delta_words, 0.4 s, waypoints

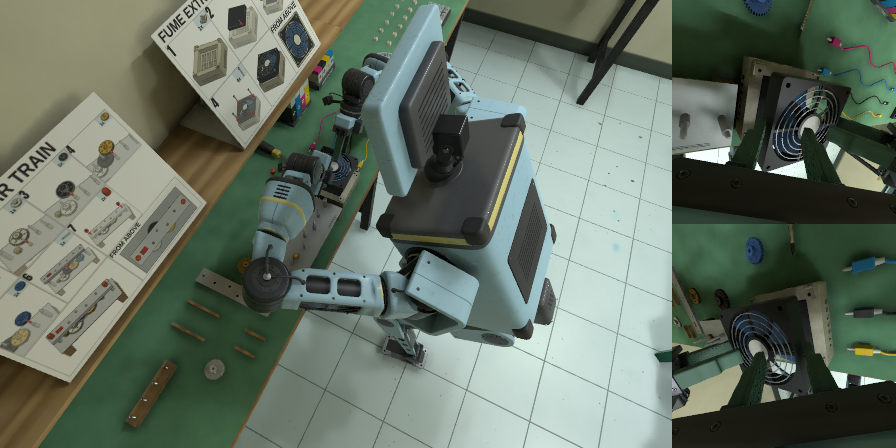R 11 971 777, -24 83 -50, 35 55 76, 42. L -30 971 689, 23 85 48, 36 -53 77, 42. Base. Camera 1892, 0 88 48, 100 0 0

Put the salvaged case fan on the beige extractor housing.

R left 3 down 25 near 4 tipnear 1 close 2 L right 2 down 24 away 5 tipaway 1 tipright 1 close 2 B500500500
